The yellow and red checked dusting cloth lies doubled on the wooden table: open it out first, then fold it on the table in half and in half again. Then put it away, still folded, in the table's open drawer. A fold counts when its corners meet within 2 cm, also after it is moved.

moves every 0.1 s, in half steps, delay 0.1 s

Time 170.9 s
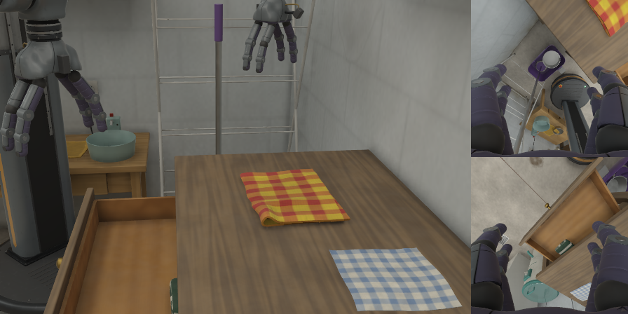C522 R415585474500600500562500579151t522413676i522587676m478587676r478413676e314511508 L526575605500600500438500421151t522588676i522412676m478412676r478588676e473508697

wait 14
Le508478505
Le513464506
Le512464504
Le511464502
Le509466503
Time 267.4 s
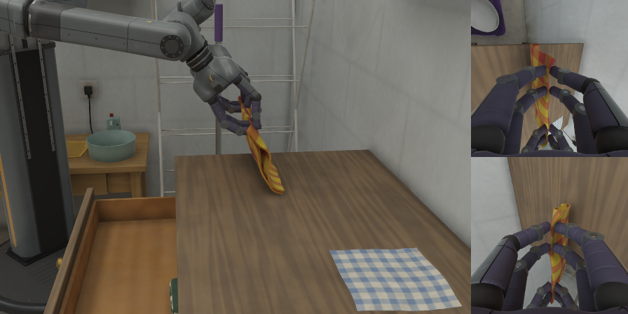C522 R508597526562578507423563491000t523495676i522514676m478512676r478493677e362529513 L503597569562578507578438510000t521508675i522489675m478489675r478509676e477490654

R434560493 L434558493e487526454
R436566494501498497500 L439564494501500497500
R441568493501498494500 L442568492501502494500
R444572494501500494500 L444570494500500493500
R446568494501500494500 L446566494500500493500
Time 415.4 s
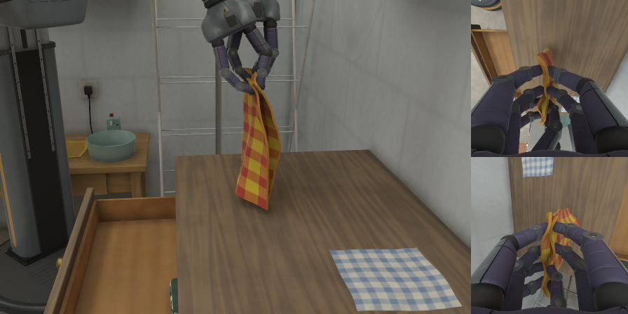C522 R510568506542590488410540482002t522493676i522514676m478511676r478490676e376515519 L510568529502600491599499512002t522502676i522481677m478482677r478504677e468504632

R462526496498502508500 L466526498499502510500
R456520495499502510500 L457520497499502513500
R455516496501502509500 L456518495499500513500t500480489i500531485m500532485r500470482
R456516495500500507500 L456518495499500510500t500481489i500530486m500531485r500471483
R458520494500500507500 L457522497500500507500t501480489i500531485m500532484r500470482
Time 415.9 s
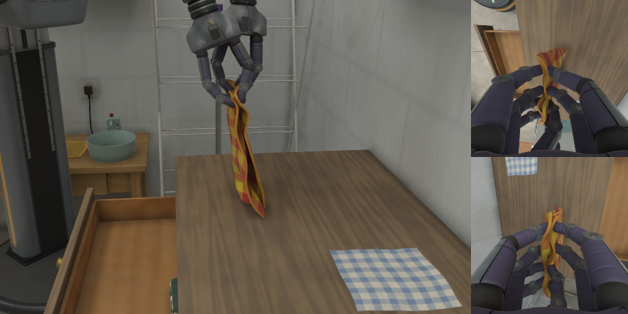C522 R499575505536592486407533483002t522493676i522514676m478511676r478490676e370517515 L500575527493599490599508511002t522502676i522481677m478482677r478504677e468509634

R459522496 L457524497500500504500t501484492i500526489m500527488r500475486
R459524496500500504500 L460524497500500504500t501482490i500529487m500530486r500472484
R459526496 L460526497t501483491i500528488m500529487r500473485
R462526496 L462528496t501480489i500531485m500532484r500470482
R465530497 L462530496t501484491i500526488m500528488r500475486
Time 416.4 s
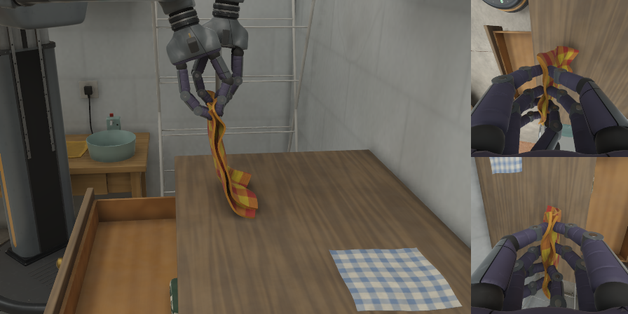C522 R488582504532594485406530483002t522493676i522514676m478511676r478490676e361519510 L488581526489599490599512511002t522502676i522481677m478482677r478503677e469513636

R465534497 L465532497
R465534497500500500500 L467534497500500500500
R466534496501500497500 L467534497501500497500
R466534496 L465534497
R463534495501500497500 L465534497501500497500
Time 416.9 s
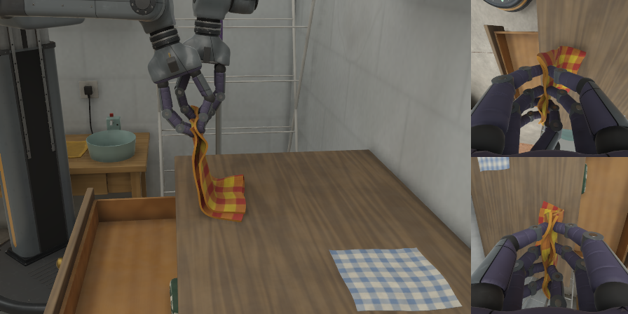C522 R478591503533593485406531483002t522493676i522514676m478511676r478490676e351523507 L479591525491599490599510511002t522502676i522481677m478482677r478504677e469517636

R466534496501498494500 L466534498500500496500
R467534497502498492500 L465534497500500496500
R470530498502498492500 L470530498501500494500
R475526497501500494500 L475526497
R484514498501500497500 L484514498501500497500
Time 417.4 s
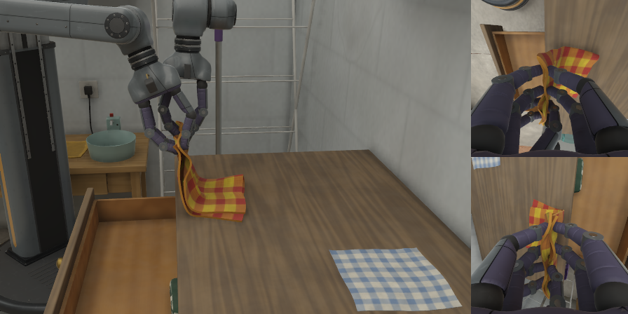C522 R469600502539591487409537482002t522493676i522514676m478511676r478490676e339527504 L470600524495599490599506511002t522502676i522481677m478482677r478504677e468521636

hold
hold
R501500502 L501500502
R500500500
hold
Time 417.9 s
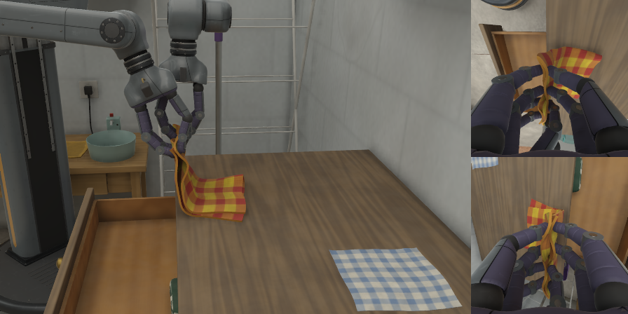C522 R468602502540591487409537482002t522493676i522514676m478511676r478490676e337527504 L469601524496599491599505511002t522502676i522481677m478482677r478504677e468521635

hold
L500500500
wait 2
R510486501501498490500 L510488501
R520474501504496481500 L524474504501500502500
R525466503505496475500 L534464504
R528464503503494472500 L534464504502500503500
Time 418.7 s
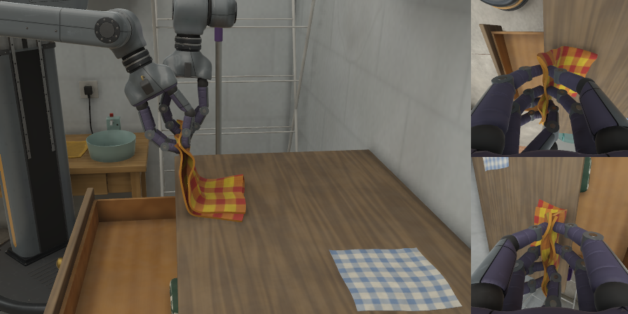C522 R471598502548587489413546482002t522493676i522514676m478511676r478490676e335528504 L472597524495599491599506511002t522502676i522481677m478482677r478504677e468520635

R528464503500494471500 L535462503t500480489i500531485m500532484r500470482
R528464503500494471500 L538462504504500502500t500477487i500536482m500537481r500466478
R528464503499494469500 L538462504505500504500t501474484i500540478m500541477r500462474
R528466503497494469500 L535462503503500505500t501471481i500544474m500545473r500458469
R528464503495492467500 L537464505504500502500t501469479i500548470m500549469r500455465
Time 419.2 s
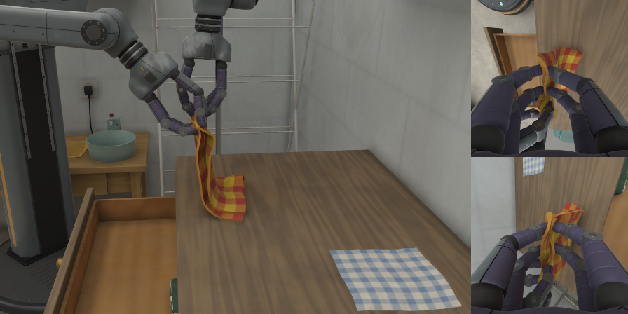C522 R481588503570571492429567477002t522492676i522513676m478510676r478490676e329530504 L482587525491599494599509510001t522502676i522481677m478482677r478503676e468516634

R528464503494492468500 L539462506504500502500t501467477i500549468m500551467r500453463
R528466503492492469500 L538464504504498502500
R528466503492492469500 L537464505504498502500
R523472502493492474500 L534468504
R517478501491494479500i500452468 L527476504501498502500
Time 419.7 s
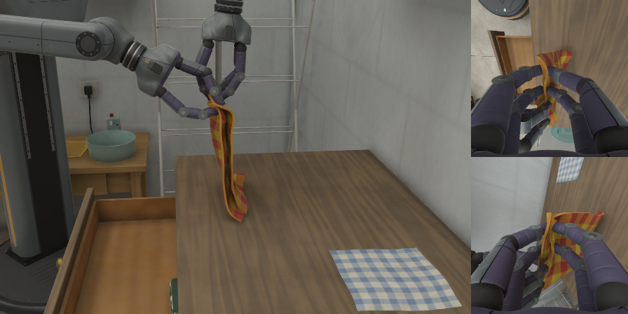C522 R490578504587549494452582469002t522492676i522513676m478510676r478489676e327533504 L491577526488599496599512510001t522501675i522481676m478482677r478503676e466511630

R510488501494496487500 L517486504
hold
hold
hold
hold
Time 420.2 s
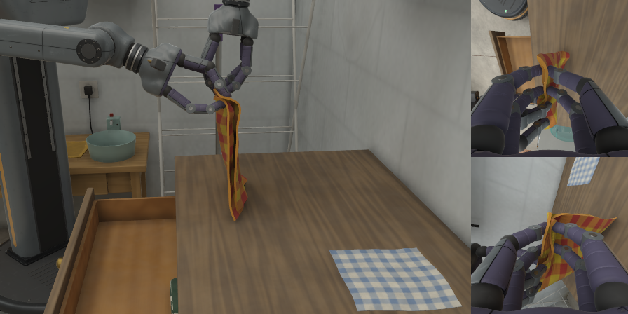C522 R492575504591542495459584465002t522492676i522513676m478510676r478489676e327534505 L494574526487599496599513511001t522501675i522481676m478482677r478503676e465509628

hold
hold
hold
hold
hold
hold
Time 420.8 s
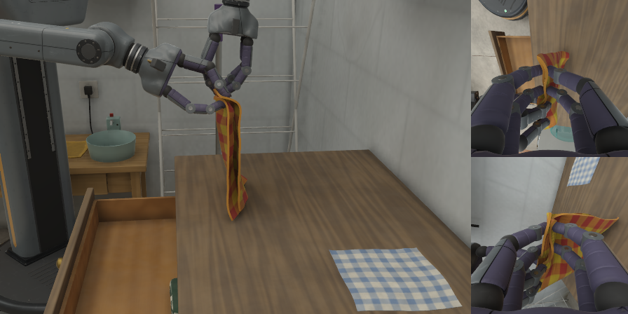C522 R492575504591542495459584465002t522492676i522513676m478510676r478489676e327534505 L494574526487599496599513511001t522501675i522481676m478482677r478503676e465509628

hold
hold
hold
R491506501503502515500 L494508502499500503500
R484512501504508528500 L487514501497500507500
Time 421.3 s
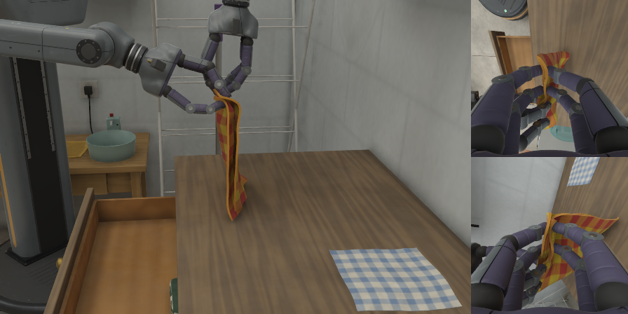C522 R492575504591542495459584465002t522492676i522513676m478510676r478489676e327534505 L494574526487599496599513511001t522501675i522481676m478482677r478503676e465509628

R478516500502508529500 L481520500496498505500
R475518497499506524500 L474522500495498503500
R472522497500504519500 L470526498
R472522497500504512500 L469526496
R472524497503502508500 L472526497
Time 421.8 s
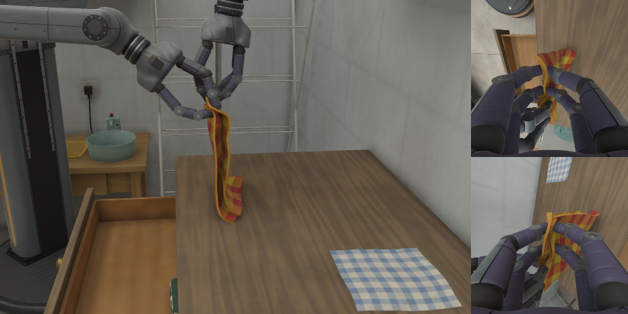C522 R486581504579561490439574470002t522492676i522513676m478510676r478489676e328531504 L488579526484598493598517510001t522501675i522481676m478482677r478503676e467513632

R472526497502500506500 L473528498
R475526497500500504500 L473528498
R476524499 L475528497
R477524498501500502500 L477526498499500498500
R479522497 L477522498
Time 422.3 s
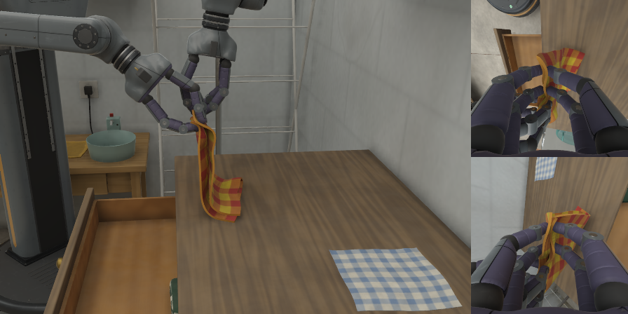C522 R479588503576565489435571472002t522492676i522513676m478510676r478490676e324532504 L481587525484598493598517510001t522501675i522481676m478482677r478503676e467517633

R487512499 L487512499
hold
L501500502
hold
hold
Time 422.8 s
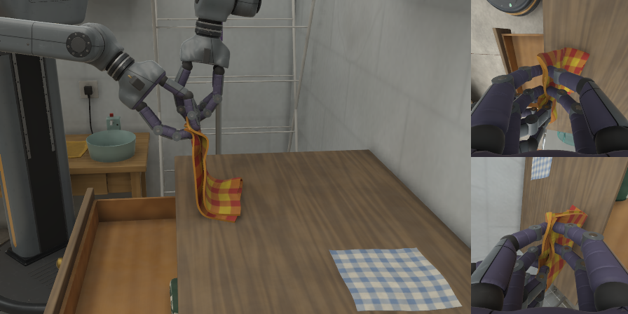C522 R476591503575565490435571472002t522492676i522513676m478510676r478490676e322532504 L478590525485599493598516510001t522501675i522481676m478482677r478503676e467518633

hold
hold
hold
hold
hold
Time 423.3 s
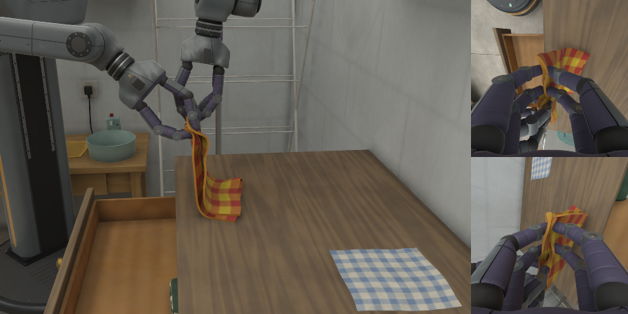C522 R476591503575565490435571472002t522492676i522513676m478510676r478490676e322532504 L478590525484599493598516510001t522501675i522481676m478482677r478503676e467518634

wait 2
R492482498501500502500 L492482498
R485462495 L483464496497498499500
R477448494502500503500 L475450495494500499500
R467446493503500505500 L464446492t501470481i500546473m500547472r500457468
R457446489503500505500 L453448490497500499500t501468478i500549469m500551468r500453464
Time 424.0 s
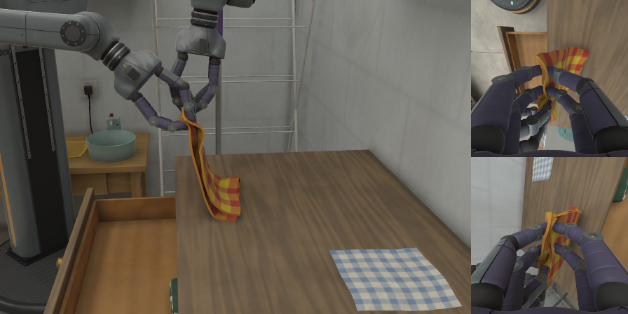C522 R474586502575566490434570473002t522492676i522513676m478510676r478490676e319529503 L475585524485598491598516510001t522501675i522481676m478482677r478503676e469516635

R451454487503502505500 L446454487498498497500t501472482i500543475m500545474r500459471e502476499
R445464485502502506500 L440466484t501477487i500536482m500537481r500466478e496478491
R441476483502500506500 L434478483499500498500t501483491i500528488m500529487r500474485
R443494485 L435496485498500497500t501484492i500526489m500527488r500475486
R446508487499500503500 L441508486500500496500
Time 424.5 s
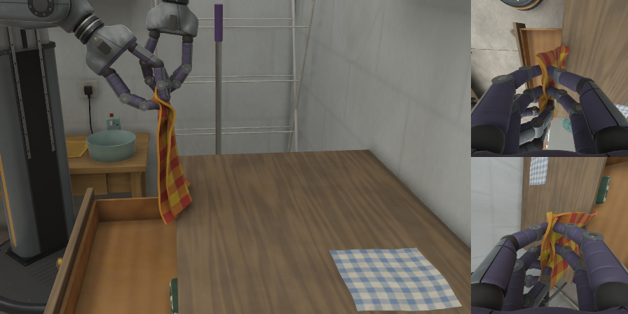C522 R459573498571570490430567475002t522493676i522513676m478510676r478490676e306522503 L459572520487598488599514510001t522502676i522481677m478482677r478503676e468511634

R457516489 L453514490501500497500
R470516493501500502500 L467514493501500497500
R485510495 L483510496
hold
hold
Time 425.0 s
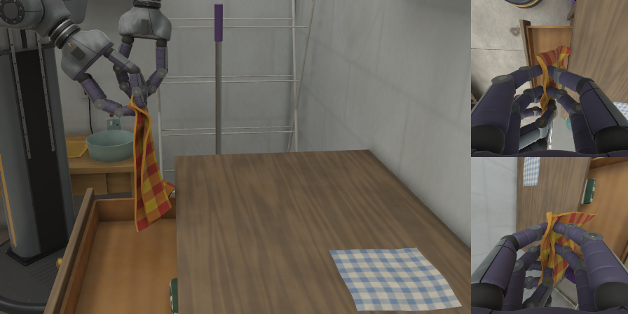C522 R449576495570571490430567475002t522493676i522513676m478510676r478490676e297520504 L448575517491599488599510510002t522502676i522481677m478482677r478503676e466511630

hold
Li500526488
hold
hold
hold
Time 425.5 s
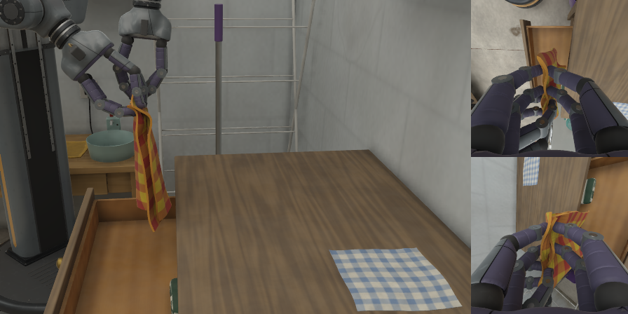C522 R449577495570571491429566475002t522493676i522513676m478510676r478490676e297520504 L448575517491599488599511510002t522502676i522481677m478482677r478503676e466511630

hold
hold
hold
hold
hold
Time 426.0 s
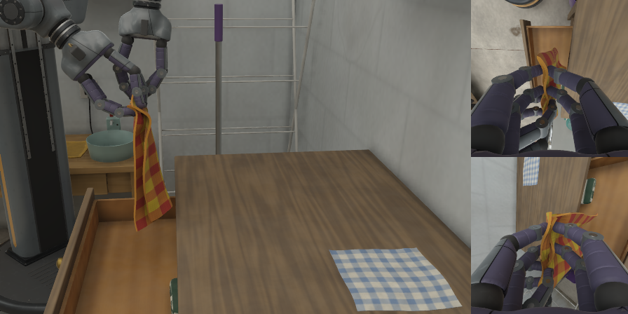C522 R449577495570571491429566475002t522493676i522513676m478510676r478490676e297520504 L448575517491599488599511510002t522502676i522481677m478482677r478503676e466511630

hold
hold
hold
hold
hold
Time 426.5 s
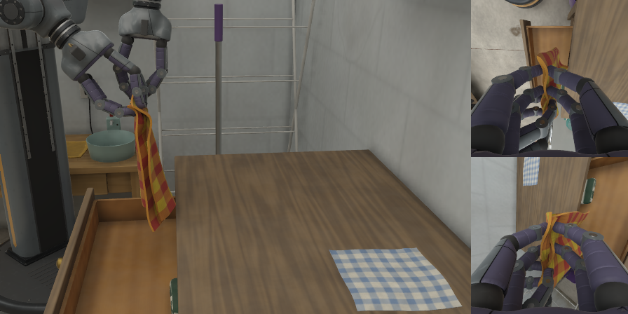C522 R449577495570571491429566475002t522493676i522513676m478510676r478490676e297520504 L448575517491599488599511510002t522502676i522481677m478482677r478503676e466511630

hold
hold
hold
hold
hold
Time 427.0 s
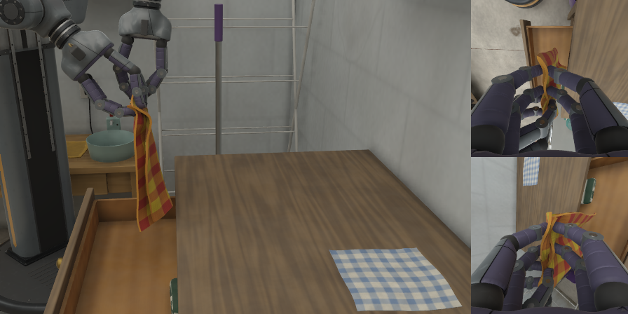C522 R449577495570571491429566475002t522493676i522513676m478510676r478490676e297520504 L448575517491599488599511510002t522502676i522481677m478482677r478503676e466511630

hold
hold
hold
hold
hold
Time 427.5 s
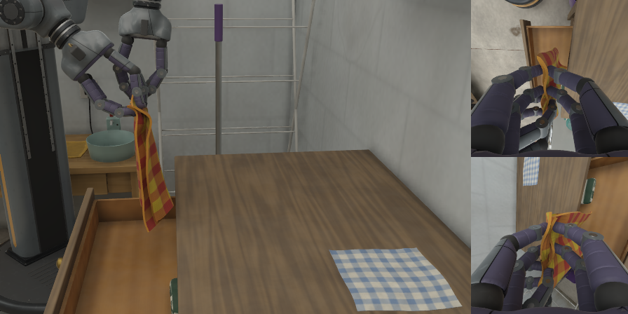C522 R449577495570571491429566475002t522493676i522513676m478510676r478490676e297520504 L448575517491599488599511510002t522502676i522481677m478482677r478503676e466511630

hold
hold
hold
hold
hold
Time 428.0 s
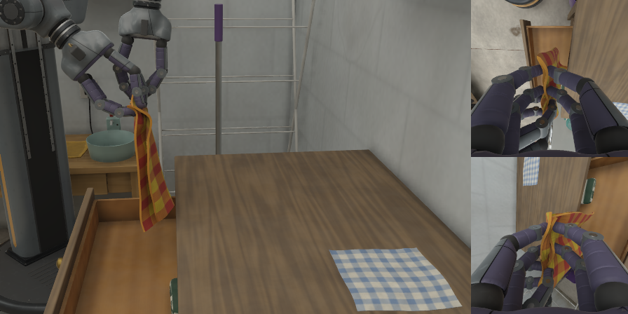C522 R449577495570571491429566475002t522493676i522513676m478510676r478490676e297520504 L448575517491599488599511510002t522502676i522481677m478482677r478503676e466511630

hold
hold
hold
hold
hold
